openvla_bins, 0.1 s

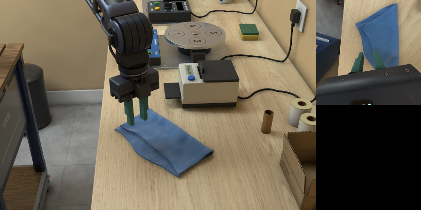R -52 31 1017, 4 85 53, 81 -33 48, 28. Camera 1574, -1 -83 -56

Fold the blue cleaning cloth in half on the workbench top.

121 127 137 129 139 135 65
